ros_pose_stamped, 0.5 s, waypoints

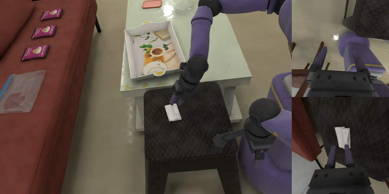R 498 -27 116, 45 5 -89, -89 -11 -45, 22. L 313 226 174, 0 0 -100, 0 -100 0, 68. Camera 513 559 826, 10 -66 -74, -99 2 -16
right_pose: {position: {x: 0.4985, y: -0.0273, z: 0.1161}, orientation: {x: -0.730, y: 0.644, z: -0.154, w: 0.172}}
right_gripper: {position: 0.0217}
left_pose: {position: {x: 0.3134, y: 0.2260, z: 0.1740}, orientation: {x: 1.000, y: 0.000, z: -0.002, w: 0.001}}
left_gripper: {position: 0.0680}

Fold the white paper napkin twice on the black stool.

right_pose: {position: {x: 0.5322, y: -0.0241, z: 0.1159}, orientation: {x: -0.747, y: 0.663, z: -0.029, w: 0.032}}
